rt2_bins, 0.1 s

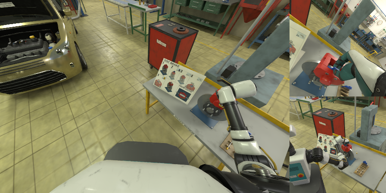R 470 -512 1041, 10 -9 -99, 66 -74 13, 2, tips 15 37 124, 23 54 126, 5 54 125, -10 43 56, -22 42 51. Base. Camera 64 -1 1553, 59 3 -81, 5 -100 0

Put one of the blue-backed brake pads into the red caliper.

0 128 128 128 128 128 128 221 128 124 128 128 133 128 128 132 128 128 127 129 128 128 128 128 128 128
